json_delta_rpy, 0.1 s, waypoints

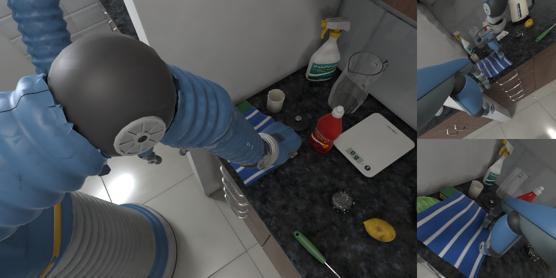R 792 -199 33, -2 0 -100, 98 19 -2, 56, tips 26 34 198, 42 116 200, 11 116 199, -18 65 106. L 504 -44 130, 0 0 -100, -100 5 0, 56, tips 26 -33 198, 41 -115 200, 11 -116 200, -18 -65 107. Camera 488 -458 865, 17 46 -87, 85 -52 -10

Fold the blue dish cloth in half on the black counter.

{"right": {"position": {"x": 0.3, "y": -0.5, "z": -7.9}, "rotation": {"roll": 0.0, "pitch": -0.6, "yaw": -0.2}, "grip": 0.37, "thumb": {"thumb_x": 0.3, "thumb_y": 0.4, "thumb_z": -0.1}, "index": {"index_x": 0.1, "index_y": -0.3, "index_z": 0.2}, "middle": {"middle_x": -0.1, "middle_y": -0.5, "middle_z": 0.0}, "ring": {"ring_x": 0.0, "ring_y": 0.0, "ring_z": 0.1}}, "left": {"position": {"x": -0.4, "y": -0.3, "z": 0.3}, "rotation": {"roll": 0.1, "pitch": 0.3, "yaw": 0.2}, "thumb": {"thumb_x": 0.2, "thumb_y": 0.0, "thumb_z": 0.1}, "index": {"index_x": 0.0, "index_y": -0.3, "index_z": 0.0}, "middle": {"middle_x": 0.0, "middle_y": -0.3, "middle_z": 0.1}, "ring": {"ring_x": 0.0, "ring_y": 0.0, "ring_z": 0.1}}}
